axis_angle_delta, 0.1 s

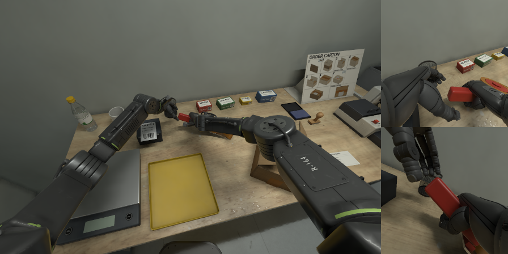R 683 11 933, 15 34 -93, 98 4 18, 0, tips 16 41 94, 17 33 76, 4 27 72, -7 23 71, -19 34 85. L 674 71 1021, -1 -61 -79, -98 -16 13, 71, tips 13 3 104, 18 -81 105, 3 -81 105, -11 -82 103, -23 -82 89. Base. Head 0 49. Camera 135 0 1538, 66 0 -75, 0 -100 0

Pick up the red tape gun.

right position: 0.1 0.0 1.2; rotation: -0.91 -0.34 -0.25 0.4; thumb: -0.1 1.9 -1.1; index: 0.0 -0.7 -0.6; middle: 0.1 -0.4 -0.5; ring: 0.0 -0.2 -0.4; little: 0.1 0.0 0.0
left position: -0.5 2.1 1.9; rotation: 0.29 -0.55 -0.78 3.6; gripper: 7.2; thumb: 0.0 0.0 0.0; index: 0.0 0.0 0.0; middle: 0.0 0.0 0.0; ring: 0.0 0.0 0.0; little: 0.0 -0.1 0.0
base: 0.0 0.0 0.0
head: -0.1 0.0
